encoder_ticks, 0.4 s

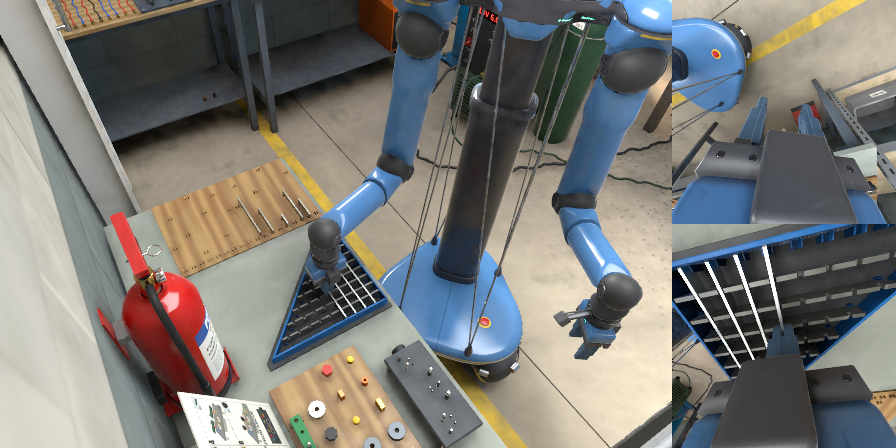R joints 16 4 98 0 -102 -66, 444 -322 42, 0 0 -100, 77 -64 0, 3. L joints 14 0 109 0 -109 90, 419 301 77, 0 0 -100, 97 24 0, 46. Torso joints 677. Base. Camera 1119 -38 1154, -61 -23 -76, -33 94 -2
2233,2090,3167,2049,890,1294,3,2210,2048,3288,2050,809,3070,46,677,0,0,2048

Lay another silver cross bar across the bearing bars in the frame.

2231,2088,3166,2049,893,1296,18,2210,2048,3287,2050,809,3070,46,677,0,0,2048
